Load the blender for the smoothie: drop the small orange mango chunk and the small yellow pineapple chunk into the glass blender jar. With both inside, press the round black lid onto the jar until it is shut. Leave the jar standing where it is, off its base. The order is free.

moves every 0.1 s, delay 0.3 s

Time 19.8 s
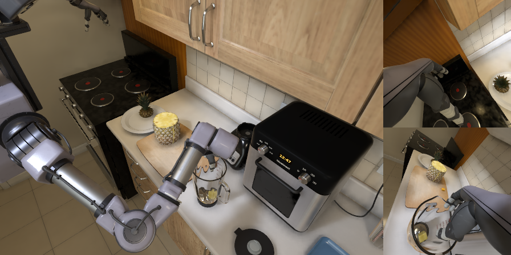C541 R513669398500600500486500599054t515512624i524581626m505582626r486581622l465582610e462641321 L374600575500600500430500428096t515512623i526395624m505394625r484394622l460398603e301548501

R493487540500499500500t500494500i501506500m500506500r499506500l499503500
R491492548
R489499553499498500500l500502500
R489507553499498500500
R490513551500498500500l500502500
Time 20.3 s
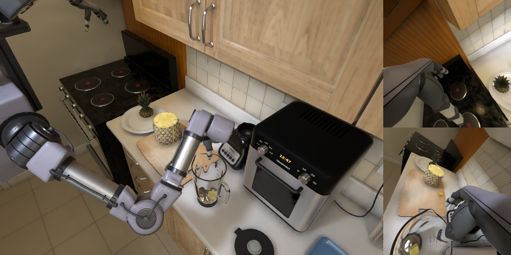C541 R511664413500600501484499599063t515508625i524586626m505586626r486586622l464585610e464651337 L374600575500600500430500428096t515512623i526395624m505394625r484394622l460398603e301548501

R491519549500498500500
R491524549
R492528546500498499500
R492531543500498499500
R492533542500498499500
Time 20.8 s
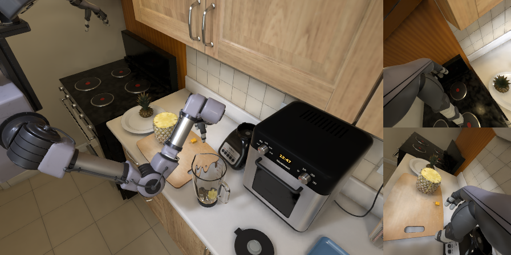C541 R506670440499600500481500598066t515506625i524587626m505588626r486587622l463588610e459663374 L374600575500600500430500428096t515512623i526395624m505394625r484394622l460398603e301548501

R493533541500498499500
R493535542
R493534542501498499500
R493533539
R495529535
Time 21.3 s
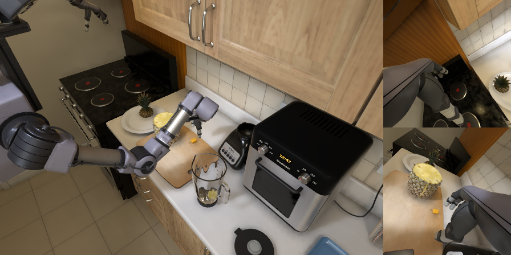C541 R502686463499600499477500597066t515506625i524587626m505588626r486587622l463587610e449665397 L374600575500600500430500428096t515512623i526395624m505394625r484394622l460398603e301548501

R496523528500500499500
R498515518
R499508508
hold
hold
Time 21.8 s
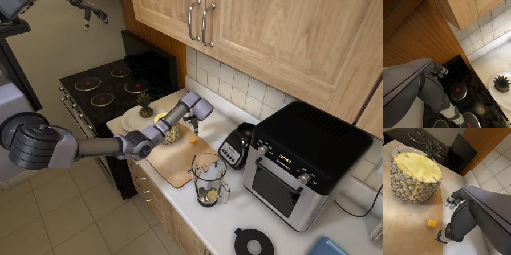C541 R499701482499600499475501597066t515506625i524587626m505588626r486587622l463587610e445659411 L374600575500600500430500428096t515512623i526395624m505394625r484394622l460398603e301548501

hold
hold
R500509500t500501500m500498500r500498500l500499500
R499519501t500505500i500497500m500495500r500495500l501496500
R498529502500499500500
R498534502m500496500r500496500l501497500
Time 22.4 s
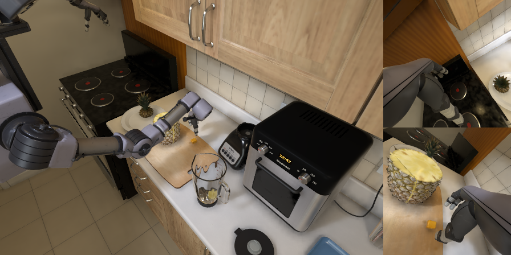C541 R499702483500600500476500597066t515506625i524587626m505588626r486587622l463587610e444658412 L374600575500600500430500428096t515512623i526395624m505394625r484394622l460398603e301548501

R499533500t500503500i500497500l500498500
R499529499t500499500i500501500
R501521500t500505500i500498500m500498500
R501514501t500501500i500500499m500499500l500501500
R501507501i500500499l500500499
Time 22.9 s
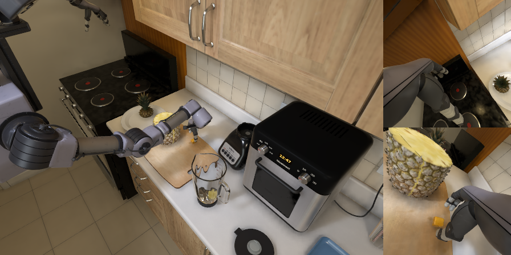C541 R498716484500600500475500597057t515511625i524584626m505582626r486582622l464583610e444657413 L374600575500600500430500428096t515512623i526395624m505394625r484394622l460398603e301548501

Ri500498500
hold
Rt500501500m500498500r500498500l500498500
Rt500505500i500496500m500494500r500495500l501495500
Ri500495500l501493500
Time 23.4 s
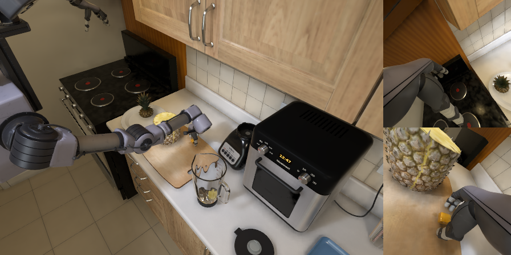C541 R499723484500600500475500597054t515513625i524583625m505581626r486582622l465581609e446653415 L374600575500600500430500428096t515512623i526395624m505394625r484394622l460398603e301548501

Rt500505500i500495500m500494500r500495500l501494500
Rt500504500i499495500m500494500r500495500l501494500
Rt500504500i499494500m500494500r500495500l501494500
Rt500504500i499494500m500494500r500495500l501495500
Rt500504500i499494500m500494500r500495500l501495500
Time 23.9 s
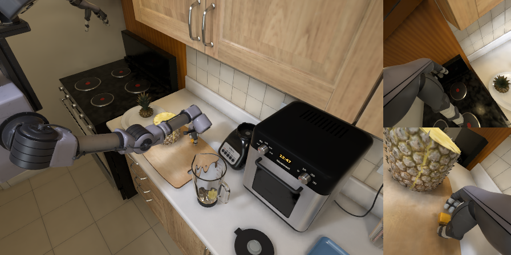C541 R499723484500600500475500597043t515517625i523577626m505575626r487577622l466575609e446653415 L374600575500600500430500428096t515512623i526395624m505394625r484394622l460398603e301548501

Rt500505500i499494500m500494500r500495500l501495500
Rt500505500i499494500m500494500r500495500
Rt500505500i499494500m500494500r500494500l501496500
Rt500505500i499494500m500494500r500495500l501496500
Rt500500499i499494500m500499499r500494500l501496500
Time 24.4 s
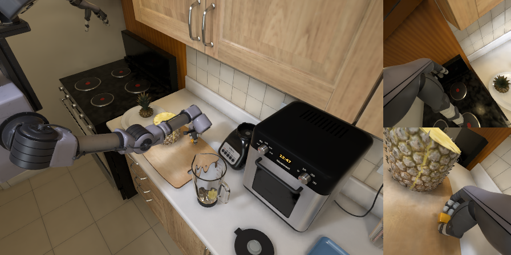C541 R499723484500600500475500597029t515523625i522568626m505566626r487569622l468567609e446653415 L374600575500600500430500428096t515512623i526395624m505394625r484394622l460398603e301548501

Rt500503499i500498499m500497498r501494500l501496500
Rt500510498i500497498m500496498r501492500l501494500
Rt501516497i500495498m500495499
Rt501519496i499493498
R500499500t501517496i499492498m500494498
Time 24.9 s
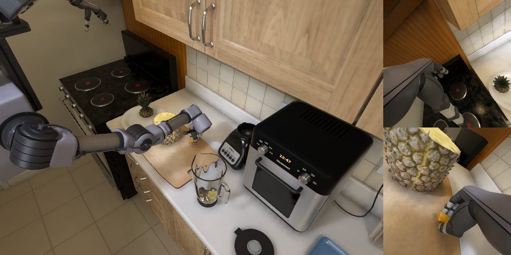C541 R499723484500600500475500597023t515524625i522561626m505562626r488560622l469561609e446653415 L374600575500600500430500428096t515512623i526395624m505394625r484394622l460398603e301548501

R500491499i499491497m500493497
R500480497t501515496m500492497
R502468489500501500500t502515496
R504460479
R506458469
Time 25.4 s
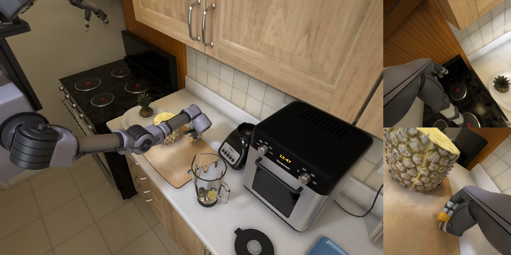C541 R499721484500600500475500597020t515527625i522562626m505563626r489554622l470556609e445655414 L374600575500600500430500428096t515512623i526395624m505394625r484394622l460398603e301548501

R507460464500501501500
R508461461500502501500
R508460460
R509461461500501501500
R509461460499502501500
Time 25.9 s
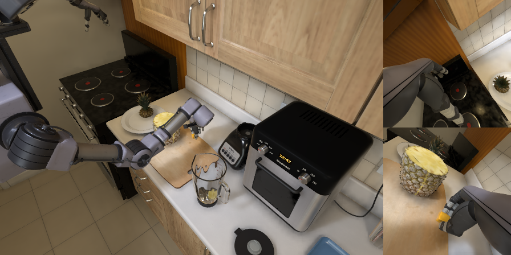C541 R500704474501600500476500597020t515527625i522562625m505562626r489554622l470556609e444665403 L374600575500600500430500428096t515512623i526395624m505394625r484394622l460398603e300548501

R508461460499502501500
R508461459500502501500
R509464458
R510467454500502501500
R510472451
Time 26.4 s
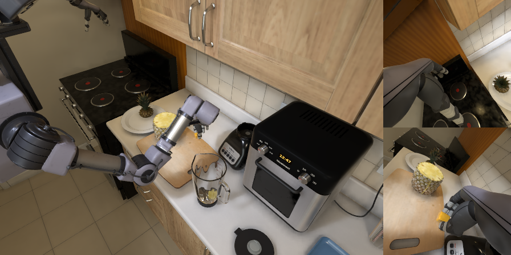C541 R504683453501600500480500598020t515527625i522562625m505562626r489554622l470556609e452667387 L374600575500600500430500428096t515512623i526395624m505394625r484394622l460398603e300548501

R510478448500502501500
R511487447
R511496446500502501500
R510506449
R509512453500501501500
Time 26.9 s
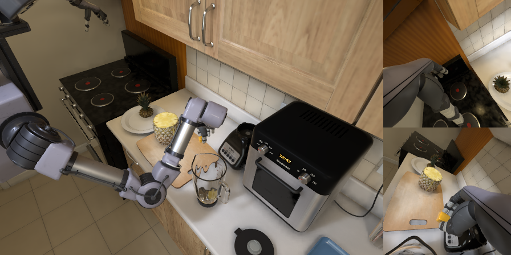C541 R508666429501600500483500598020t515527625i522562625m505562626r489554622l470556609e463660359 L374600575500600500430500428096t515512623i526395624m505394625r484394622l460398603e300548501

R507513465
R505509479
R502505491
R501502497500501500500
R500500499
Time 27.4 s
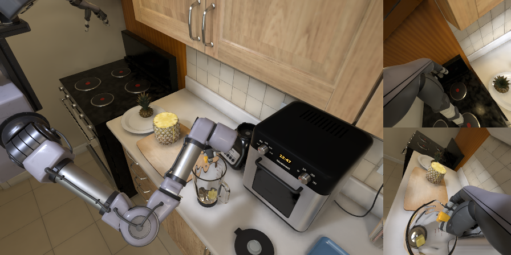C541 R512668401500600500485500599020t515527625i522562625m505562626r489554622l470556609e463644325 L374600574500600500430500428096t515512623i526395624m505394625r484394622l460398603e300548501

hold
Rt501512497i499494498m500495498
Rt500504499i500498499m500498499
Rt500499500i500501500m500501500
Rr500501500l500501500
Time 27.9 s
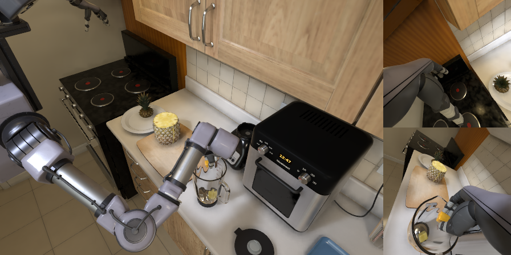C541 R513669398500600500486500599020t515527625i522562625m505562626r489554622l470556609e462641321 L374600575500600500430500428096t515512623i526395624m505394625r484394622l460398603e301548501

Rt500499500i500501500m500501500r500502500l500502500
Ri500501500m500501500
Rt500497500i500503500m500503500r500504500l499504500
Rt500495500i501507500m500508500r499508500l499507500
Rt500493500i501509500m500510499r499510500l497513501
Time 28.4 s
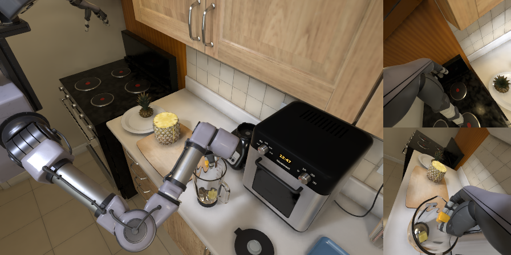C541 R513669398500600500486500599024t515525625i522563626m505564627r489555622l470557609e462641321 L374600575500600500430500428096t515512623i526395624m505394625r484394622l460398603e301548501

Rt500492500i501511500m500511499r499514500l498512501
Rt500492500i501510500m500509499r498517500l497515500
Rt500495500
hold
hold
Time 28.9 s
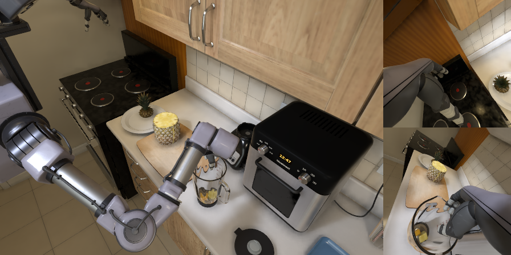C541 R513669398500600500486500599037t515520625i523571626m505572626r488565622l468567610e462641321 L374600575500600500430500428096t515512623i526395624m505394625r484394622l460398603e301548501

Rl500501500
Rt500501500
R500499500
R500491500
R500482500
R500477499
R500480499
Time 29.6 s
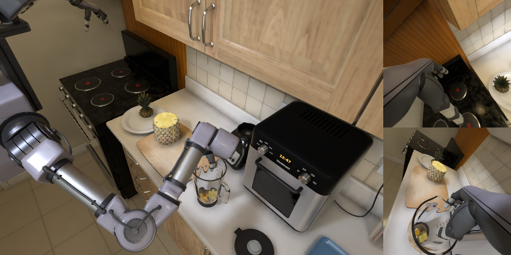C541 R513669398500600500486500599050t515514625i523580626m505580625r486580622l465580609e462641321 L374600575500600500430500428096t515512623i526395624m505394625r484394622l460398603e301548501

R500488500
hold
R500500500
hold
hold
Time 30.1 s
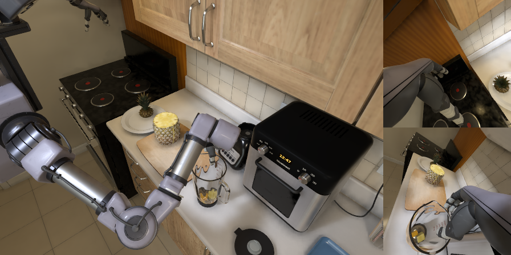C541 R513660398500600500486500599050t515514625i523580626m505580625r486580622l465580609e464638322 L374600575500600500430500428096t515512623i526395624m505394625r484394622l460398603e301548501

B498492500
B494478500
B490463501
B488452501
B486446501
B486447501
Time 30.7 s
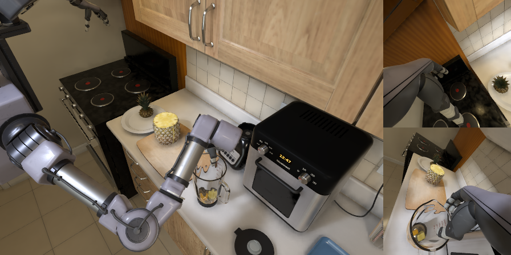C541 R515660395500600500486500599050t515514625i523580626m505580625r486580622l465580609e466638319 L376600572500600500430500428096t515512623i526395624m505394625r484394622l460398603e303548497

B488454501
B491465501
B495481500
hold
hold
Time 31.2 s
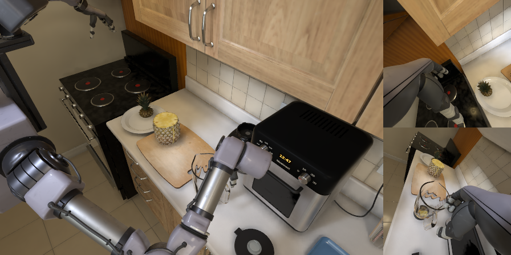C541 R529659372500600500485500599050t515514625i523580626m505580625r486580622l465580609e480638296 L390601548500600500430500428096t515512623i526395624m505394625r484394622l460398603e316548474

hold
hold
hold
hold
R504507495t500496500i500503500m500503500r500503500l499503500
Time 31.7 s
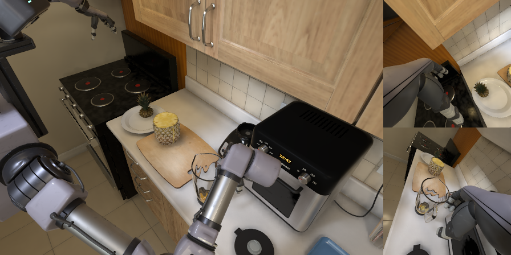C541 R531660368500600500485500599050t515514625i523580626m505580625r486580622l465580609e483638292 L392600544500600500430500428096t515512623i526395624m505394625r484394622l460398603e319548470

R509516490t500493500i501506500m500507500r499507500l499507500
R514525484t500490500i501509500m500510500r499510500l498509500
R518533479t500489500i501511500m500511500r499511500l498509499
R521538475
R522539475
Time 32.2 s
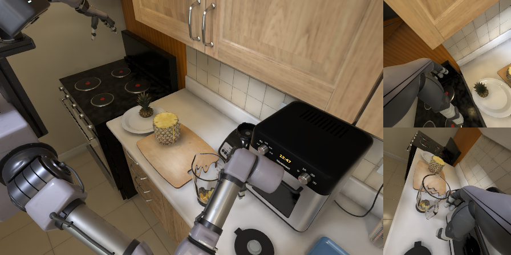C541 R534664365500600500485500599059t515510625i524584626m505584625r486584622l464585609e482638291 L392600544500600500430500428096t515512623i526395624m505394625r484394622l460398603e319548470

R523541475
R522540475
R520538476
R519535478
R514526484
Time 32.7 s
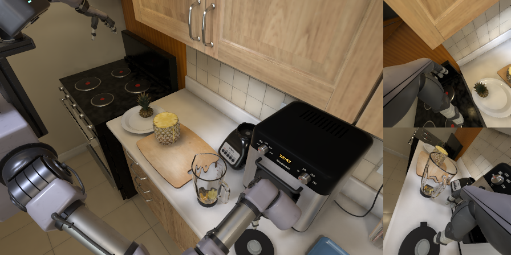C541 R544682353499600500485500599078t515501625i525593626m505593625r485593622l463590609e481642291 L392600544500600500430500428096t515512623i526395624m505394625r484394622l460398603e319548470

R510517490
R505508495
hold
hold
R501508499t500499500i500499500m500498500r500499500l500498501
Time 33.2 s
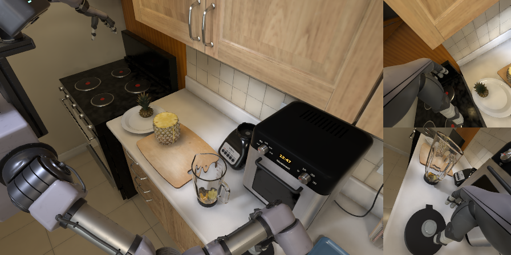C541 R552699343499600500485500599078t515500625i525593626m505593625r485593622l463590609e481648299 L392600544500600500430500428096t515512623i526395624m505394625r484394622l460398603e319548470

R501518497t500502500i500496500m500495500r500496500l501497501
R501529497
R502535497i500496500m500496500r500496500
R501533499t500502500i500497500r500497500
R500527500t500502500
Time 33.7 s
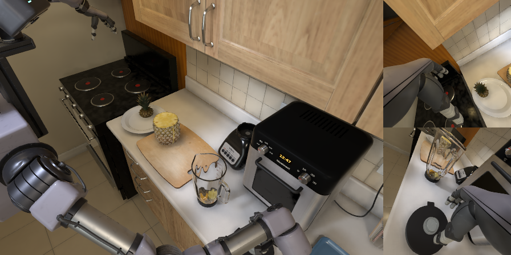C541 R553702342500600500485500599077t515500625i525592626m505591625r485592622l463589609e481650301 L392600544500600500430500428096t515512623i526395624m505394625r484394622l460398603e319548470

R501520499
R501515500t500502500
R501508500
R500503500t500502500
Rt500503500i500497500m500498500
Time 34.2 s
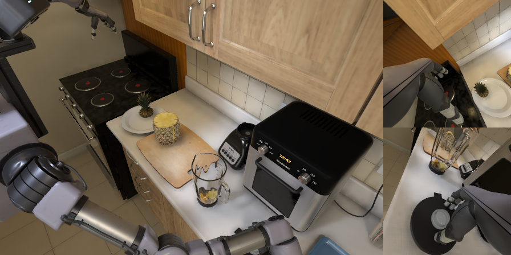C541 R553718342500600500485500599069t515504625i524587626m505588625r486588622l463587610e482655309 L392600544500600500430500428096t515512623i526395624m505394625r484394622l460398603e319548470

Rt500499500i500499500m500499500r500499500l500499500
Rt500501500i500496500m500495500r500495500l501496500
Rt500502500i500495500m500495500
Rm500495500r500495500l501496500
Ri500495500m500495500r500495500l501496500
Rt500502500i500495500m500495500r500495500
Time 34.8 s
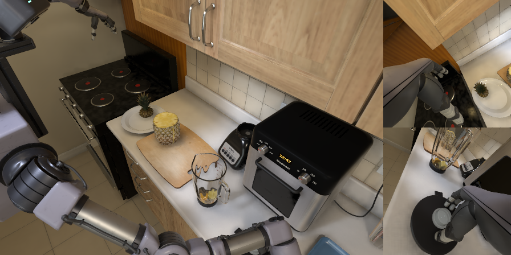C541 R553720342500600500485500599064t515506625i524584626m505584625r486585622l464584610e482655311 L392600544500600500430500428096t515512623i526395624m505394625r484394622l460398603e319548470

Rt500503500i500495500m500495500r500495500l501497500
Ri500495500m500495500r500495500l501497500
Rt500503500i500495500m500495500r500495500l501497500
Rt500503500i499495500m500495500r500495500l501497500
Rt500504500i500497500m500495500r500495500l501497500
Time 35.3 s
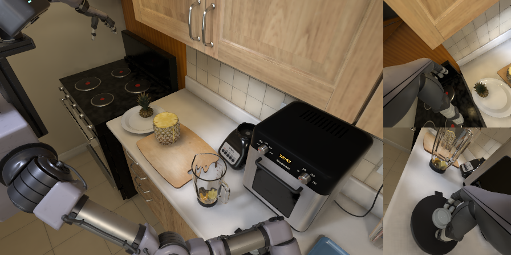C541 R553720342500600500485500599053t515509625i523577626m505577625r486578622l465580610e482655311 L392600544500600500430500428096t515512623i526395624m505394625r484394622l460398603e319548470

Rt500505500i500500499m500495500r500495500l501497500
Rt500505500i500501500m500495500r500495500l501497500
Rt500506500i500501500m500495500r500494500l501497500
Rt500506499m500499499r501494500l501497500
Rt500507500r501494500l501496500
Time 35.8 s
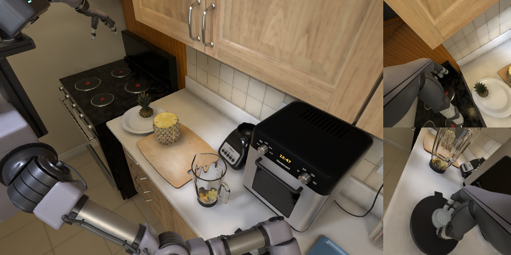C541 R553720342500600500485500599041t515515625i523573625m505569625r487570622l466574610e482655311 L392600544500600500430500428096t515512623i526395624m505394625r484394622l460398603e319548470

Rt500504499i500498499m500498499r500499500l501495500
Rt501512498i499493499m500494499l501494500
Rt501516496i499491498m500492498
Rt501520495i499490498m500492498
Rt502523494i499489498m500491497
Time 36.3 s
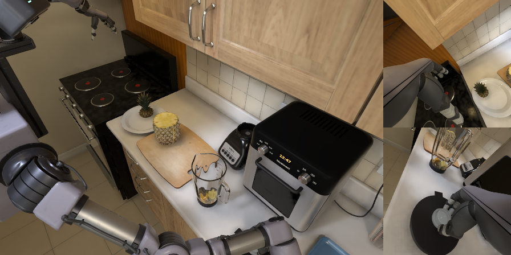C541 R553720341500600500485500599035t515521625i523573625m505568625r488563622l467568610e482655310 L392600544500600500430500428096t515512623i526395624m505394625r484394622l460398603e319548470

Rt502524493i499488497
Rt502525493i499487497m500489497r500499500l500499500
Rl500498500
hold
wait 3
Rt503526492i499487497m500489496
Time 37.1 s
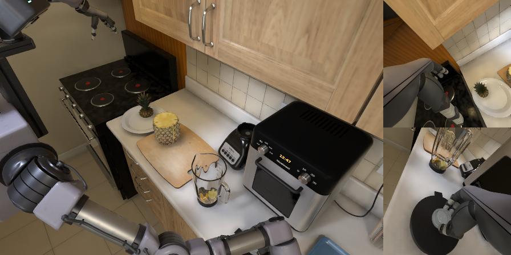C541 R553720342500600500485500599032t515523624i523571625m505567626r488563622l469563610e482655310 L392600544500600500430500428096t515512623i526395624m505394625r484394622l460398603e319548470

hold
Rt503527492i499486497
hold
R499501501
R499497501
R499490501
R500479501t504529491i499485496m500488496
R500467501
R497459504t504530490i499484495m500487495
R494453508t504533488i499482495
R493450510t504534488m500486495
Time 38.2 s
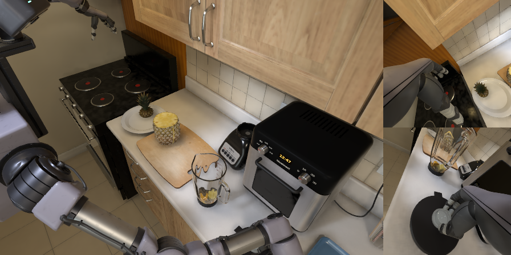C541 R553714342500600500485500599031t515523624i523571625m505567626r488563622l469563610e481654307 L392600544500600500430500428096t515512623i526395624m505394625r484394622l460398603e319548470

R493448510
R493449509m500486494
R491448511
R489449515
R485453520
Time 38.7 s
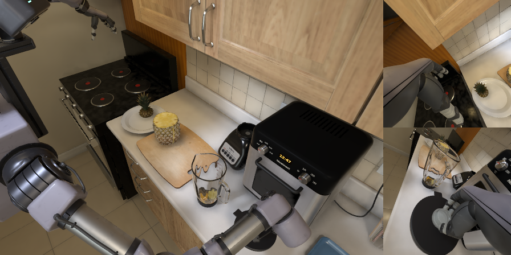C541 R550691346500600499485501599031t515523624i523571625m505567626r488563622l469563610e481646295 L392600544500600500430500428096t515512623i526395624m505394625r484394622l460398603e319548470

R481459525
R477465531
R474475536
R471484540
R469492542
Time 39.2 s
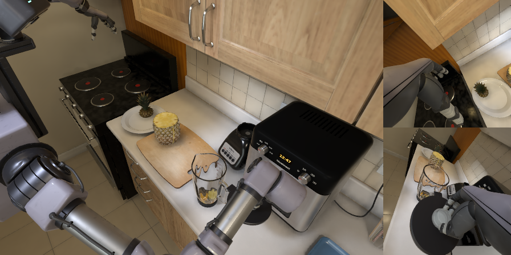C541 R543666355500600500485501599031t515523624i523571625m505567626r488563622l469563610e483636291 L392600544500600500430500428096t515512623i526395624m505394625r484394622l460398603e319548470

R469497542
R468501543
R468503543
R470505539
R476507532t506533488i498481494
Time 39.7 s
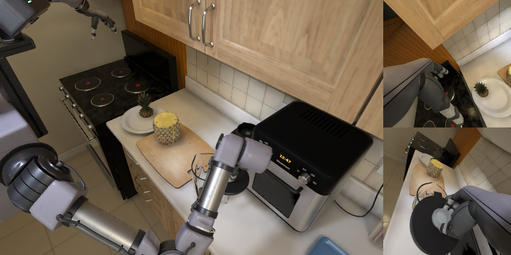C541 R528658377500600500485500599031t515523624i523571625m505567626r488563622l469563610e484646302 L392600544500600500430500428096t515512623i526395624m505394625r484394622l460398603e319548470

R482507524
R488506516
R493504510
R496502504
R499500501
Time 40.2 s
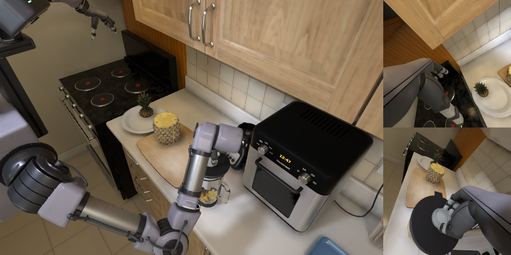C541 R515661395500600500486500599031t516523624i523571625m505567626r488563622l469563610e480662323 L392600544500600500430500428096t515512623i526395624m505394625r484394622l460398603e319548470

hold
hold
R502500500
R504500499
R504501499t503533488m500486494
R502504499
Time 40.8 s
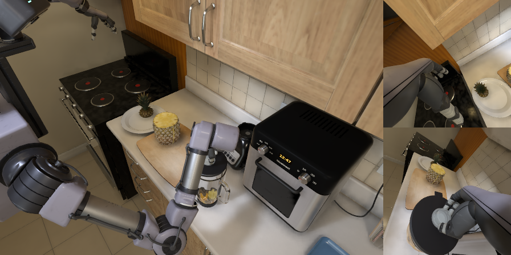C541 R513662398500600500485500599031t516523624i523571625m505567626r488563622l469563610e478664327 L392600544500600500430500428096t515512623i526395624m505394625r484394622l460398603e319548470

R501506500
R500506500
R500505500
R500505500
R500506500
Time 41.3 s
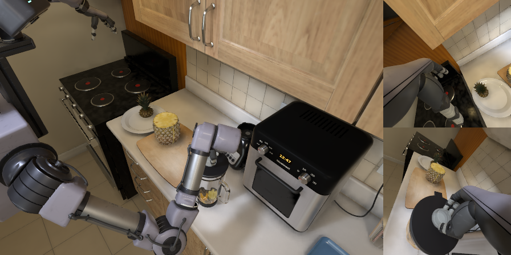C541 R514663398500600500485500599031t515523624i523571625m505567626r488563622l469563610e478664326 L392600544500600500430500428096t515512623i526395624m505394625r484394622l460398603e319548470

R500506500
R500506500
R500505500
R501506499
R500509499
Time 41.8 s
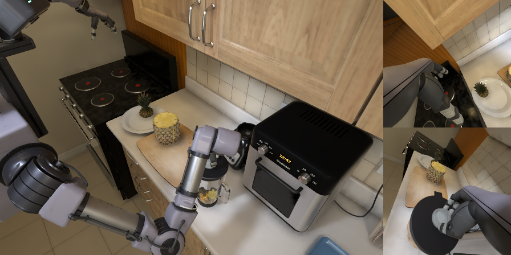C541 R514666398500600500485500599031t515523624i523571625m505567626r488563622l469563610e477666326 L392600544500600500430500428096t515512623i526395624m505394625r484394622l460398603e319548470

R500500500500500500500
Rt503535487i499482495m500489496
hold
hold
hold
